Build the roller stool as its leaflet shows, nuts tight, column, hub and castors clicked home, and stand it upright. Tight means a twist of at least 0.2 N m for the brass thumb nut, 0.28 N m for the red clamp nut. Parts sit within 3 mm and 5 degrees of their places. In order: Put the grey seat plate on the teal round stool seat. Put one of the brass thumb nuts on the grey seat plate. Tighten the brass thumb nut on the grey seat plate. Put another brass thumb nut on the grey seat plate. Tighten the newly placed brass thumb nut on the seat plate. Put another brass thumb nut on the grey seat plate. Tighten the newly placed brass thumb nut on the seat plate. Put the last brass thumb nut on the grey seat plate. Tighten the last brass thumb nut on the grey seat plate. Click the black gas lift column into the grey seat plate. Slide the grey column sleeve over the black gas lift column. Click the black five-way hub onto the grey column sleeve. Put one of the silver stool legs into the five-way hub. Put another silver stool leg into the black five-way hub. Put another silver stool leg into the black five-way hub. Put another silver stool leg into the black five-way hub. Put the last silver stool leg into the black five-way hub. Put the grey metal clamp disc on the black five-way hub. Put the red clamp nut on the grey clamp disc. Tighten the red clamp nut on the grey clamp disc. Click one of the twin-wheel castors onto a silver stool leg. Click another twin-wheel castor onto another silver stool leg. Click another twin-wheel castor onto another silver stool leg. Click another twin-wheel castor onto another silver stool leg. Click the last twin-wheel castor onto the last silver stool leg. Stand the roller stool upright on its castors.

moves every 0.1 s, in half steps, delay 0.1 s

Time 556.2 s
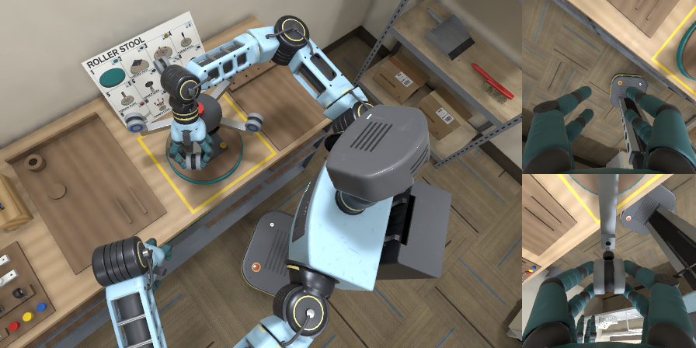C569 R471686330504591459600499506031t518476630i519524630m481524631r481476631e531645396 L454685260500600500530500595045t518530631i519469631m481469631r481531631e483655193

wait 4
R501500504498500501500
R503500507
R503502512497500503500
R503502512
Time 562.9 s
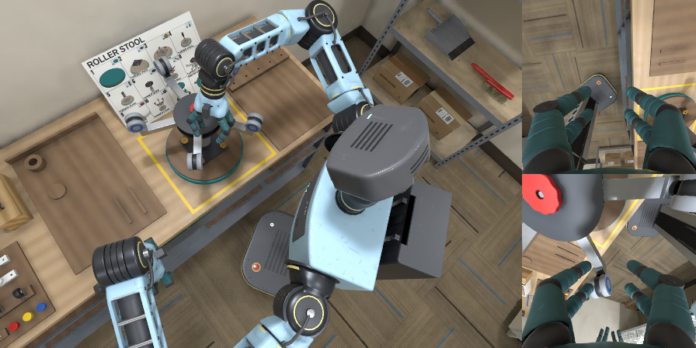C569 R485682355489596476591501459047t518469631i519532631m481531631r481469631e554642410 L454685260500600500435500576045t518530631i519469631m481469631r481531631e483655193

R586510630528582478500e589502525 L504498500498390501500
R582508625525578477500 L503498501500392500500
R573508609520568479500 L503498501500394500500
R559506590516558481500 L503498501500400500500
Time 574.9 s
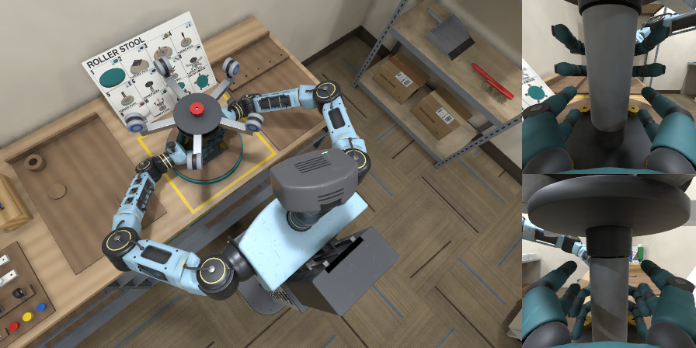C569 R469727377424476439437500578084t518450631i519550631m481550631r481450631e576703395 L468744376578500563563500422084t518550631i519450631m481450631r481550631e427710272

Rt500505500i500496500m500495500r500505500 Lt500495500i500506500m500505500r500495500
Rt500505500i500496500m500495500r500505500 Lt500495500i500506500m500505500r500495500
Rt500505500i500496500m500495500r500505500 Lt500495500i500506500r500495500
Rt500505500i500496500m500495500r500505500 Lt500495500i500506500m500505500r500495500
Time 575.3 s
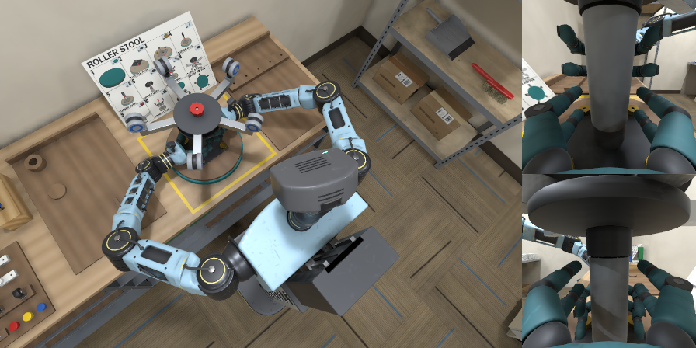C569 R469727377424476439437500578071t518457631i519545631m481543631r481457631e576703395 L468744376578500563563500422068t518543631i519458631m481457631r481543631e427710272

Rt500505500i500496500m500495500r500505500 Lt500495500i500506500m500505500r500495500
Rt500505500i500495500m500495500r500505500 Lt500495500i500505500m500505500r500495500
Rt500505500m500495500r500505500 Lt500495500i500505500m500505500r500495500
Rt500505500i500495500m500495500r500505500 Lt500495500i500505500m500505500r500495500
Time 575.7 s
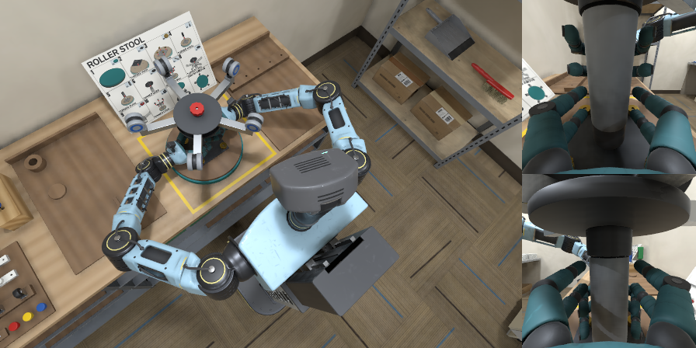C569 R469727377424476439437500578062t518462631i519541631m481538631r481461631e576703395 L468744376578500563563500422058t518538631i519464631m481461631r481539631e427710272

Rt500505500i500495500m500495500r500505500 Lt500495500i500505500m500505500r500495500
Rt500505500i500495500m500495500r500505500 Lt500495500i500505500m500505500r500495500
Rt500505500i500495500m500495500r500505500 Lt501500500i500501500m500505500r500495500
Rt501500500i500495500m500500501r500505500 Lt500501500i500499500m500505500r500495500
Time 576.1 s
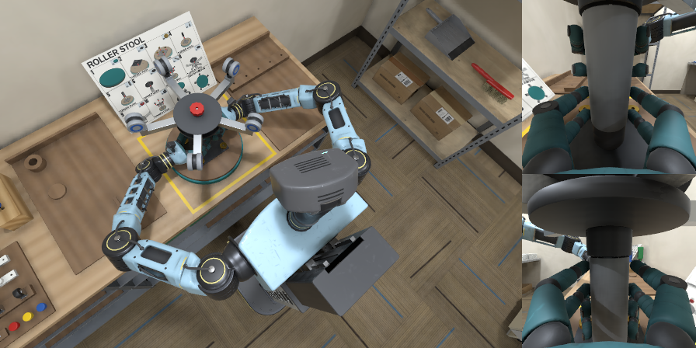C569 R469727377424476439437500578051t518468631i519536631m481534631r481467631e576703395 L468744376578500563563500422049t518533631i519468631m481466631r481534631e427710272

Rt500499500i500495500m500501500r500505500 Lt500499500i500502500m500501500r500498500
Rt500505499i500493499m500493499r500506499 Lt500489498i500515497m500514497r500485497
Rt500515496i500481495m500478495r500519495 Lt500481495i500528492m500527492r500472492
Rt500523493i500468489m500467489r500531489 Lt500476493i500536487m500536487r500464487
Rt500524492i500465487m500465487r500534487 Lm500535487
Lr500466487
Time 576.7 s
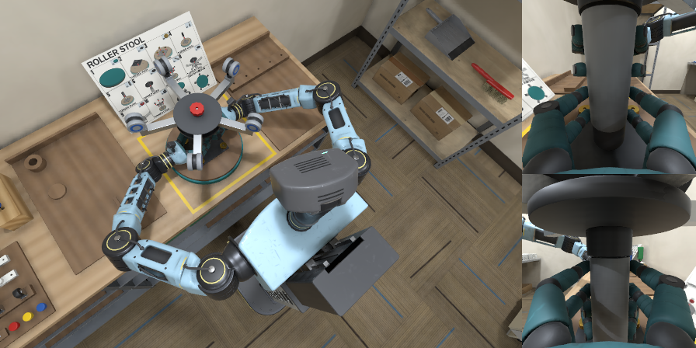C569 R469727377424476439437500578045t519471630i519532631m481532631r481471631e576703395 L468744376578500563563500422045t519530630i519469631m481469631r481531631e427710272

R502494499 L501494497
R502488499 L501488497
R502478499 L501478497
R504468499 L501468497
R504458499 L501458497
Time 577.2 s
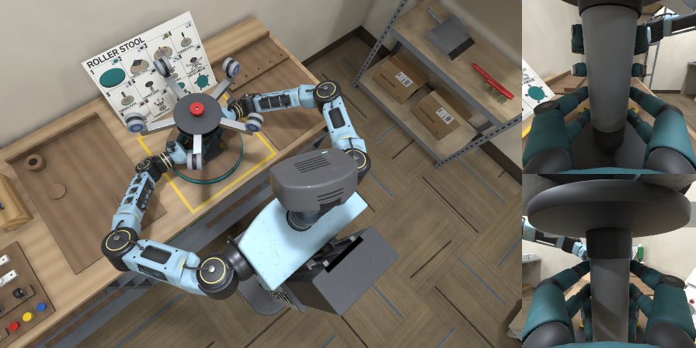C569 R469727377424477439437500578045t518471630i519532631m481531631r481471631e577702396 L468743376578501563563500422045t518530630i519469631m481469631r481531631e427709272

R504448499 L503448497
R506448493499500503500 L505448491
R506452489 L507452491
hold
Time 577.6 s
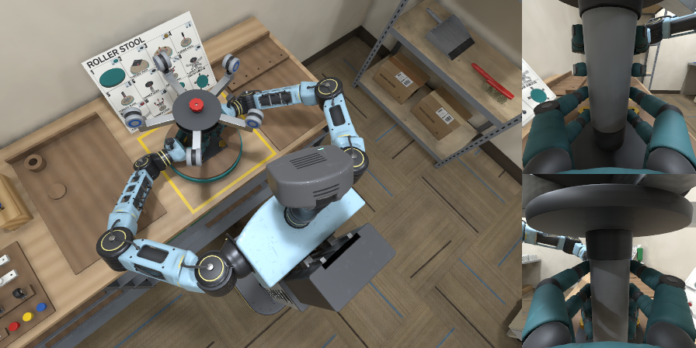C569 R469722378424477439437501578045t518471630i519532631m481532631r481471631e579700396 L467739376578501563563499422045t518530630i519469631m481469631r481530631e426706270

R502474495
hold
hold
L504486494502500499500
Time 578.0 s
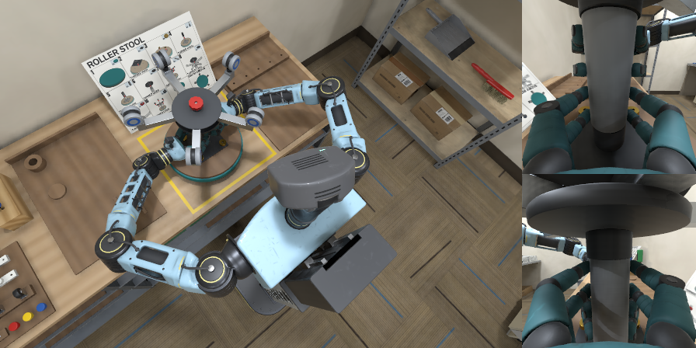C569 R469720378424476439438501578045t518471630i519532631m481532631r481471631e579699396 L467737377578501563563499422045t518530630i519469631m481469631r481530631e425706270

hold
L503486492
hold
hold
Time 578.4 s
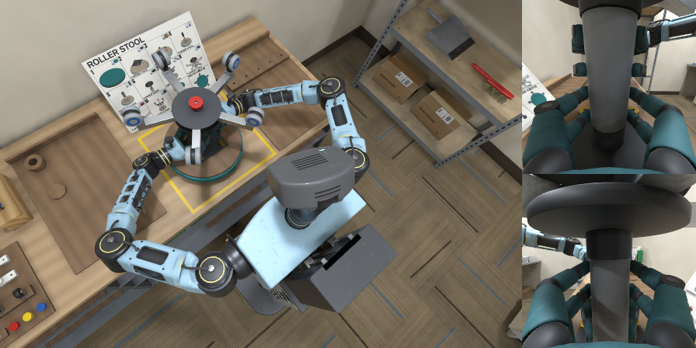C569 R469720378424476439438501578045t518471630i519532631m481532631r481471631e580699396 L467737376578501563563499422045t518530630i519469631m481469631r481530631e425706270

R504484494 L504484494
R504480494 L504480494
R504478494503500503500e487492501 L502478495504500500500
R505478491506500504500e492492501 L502478495508500503500
R505480491509500507500e487494501 L501480497511500506500
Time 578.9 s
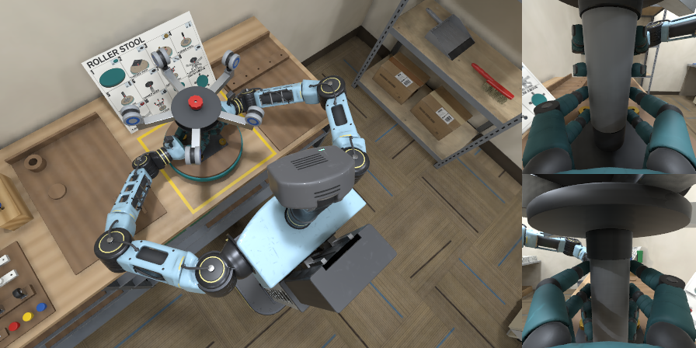C569 R469719378424476439437500578045t518471630i519532631m481531631r481471631e580698396 L467736377578500563563500422045t518530630i519469631m481469631r481530631e425705270

R505480491513500510500e489498500 L499480498514500509500
R505478491516500513500e489498500 L498478501518500512500
R507480491521500515500e487500501 L497478503521500515500
R507480491525500520500e489500500 L495476504524500518500
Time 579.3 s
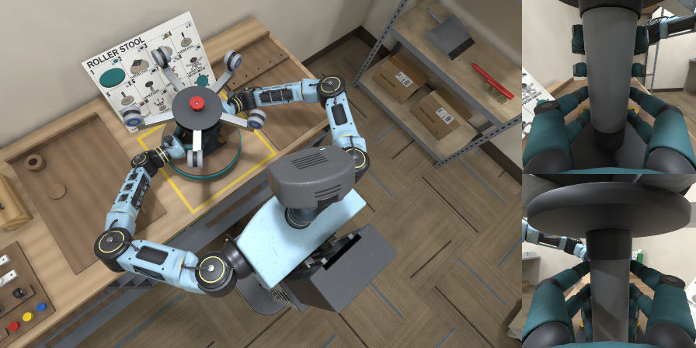C569 R469717377426476437438491578045t518471630i519532631m481531631r481471631e579698396 L466734378578500563562510422045t518530630i519469631m481469631r481531631e426705271

R507478491529500523500e491500499 L494474507528500521500
R507478491531500524500e489500500 L494472507533500524500
R506478489534502527500e489498500 L494470507536500527500
R506478489535502529500e485496500 L492468507537500528500
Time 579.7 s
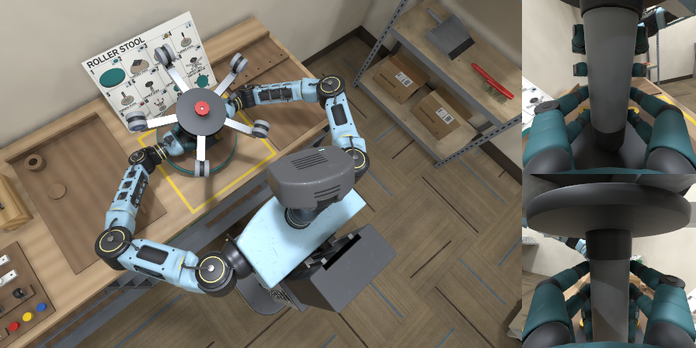C569 R469716377429477433440470574045t518470630i519531631m481531631r481471631e579698396 L465732380578500562559530425045t518531630i519470631m481470631r481531631e426706272

R507476491537500528500 L492466507537500528500
R507478491537500528500 L492466507539500528500
R507478491537500528500 L494464507539498528500
R507478491535500529500 L494464507539498528500
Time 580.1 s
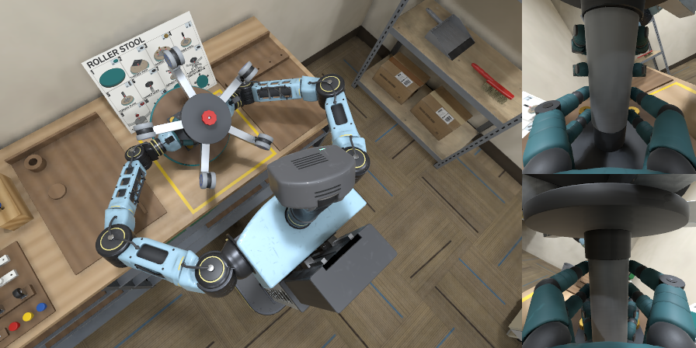C569 R470714376432480429446448566045t518469630i519530630m481530631r481470631e578697396 L463729382578501562553552433045t518532631i519471631m481470631r481531631e426705273

R507480491535502529500 L494462507537500528500
R507480491535502529500 L496464506536500527500
R507482491535502529500 L495464504536500527500
R505482491535500529500 L497464503538498526500
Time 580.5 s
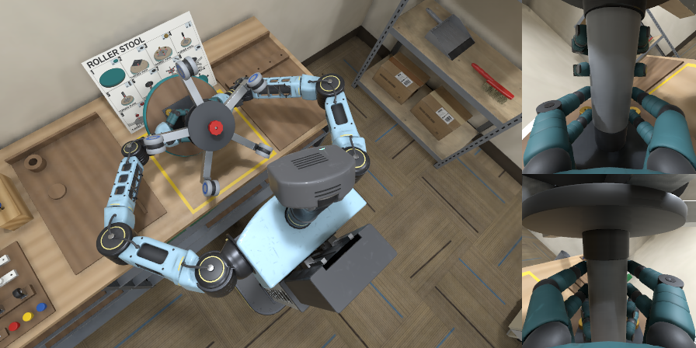C569 R471713375435485425459424551045t518467630i519528630m481528630r481468631e577696396 L461724384578501562540576448045t518533631i519473631m481472631r481533631e427705275

R505482491535500529500 L496462501539498528500
R505482491534500527500 L498460501538498526500
R505482491534502527500 L498458501538500526500
R506480493533502530500 L500456500536500527500
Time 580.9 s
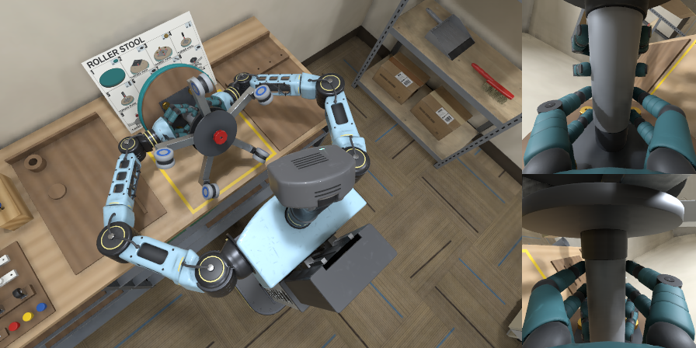C569 R471713375438490422471411535045t518465630i519526630m481526630r481466631e577696396 L460720385578501562528589464045t518534631i519474631m481473631r481534631e427705275

R506480493533502530500 L500456500536500527500
R506478493533500530500 L501454497538500526500
R506476493533500530500e494486500 L501452497538500526500
R504474494533500528500 L502450495538498526500
